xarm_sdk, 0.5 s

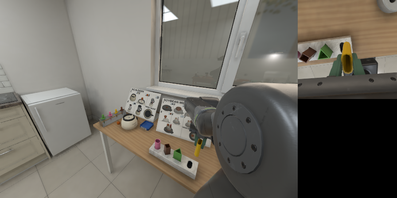R 375 68 184, 0 -1 -100, -3 -100 1, 21. Base. Camera -94 54 595, 76 54 -37, 58 -81 0
arm.set_servo_cartesian([374.7, 67.6, 183.8, 179.6, -0.2, -1.8])
arm.set_gripper_position(163)
base.move(0.0, 0.0, 0.0)

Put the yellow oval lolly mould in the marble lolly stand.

arm.set_servo_cartesian([351.7, 89.6, 126.8, 179.7, 0.1, 1.8])
arm.set_gripper_position(1)
base.move(0.2, -0.1, 0.0)
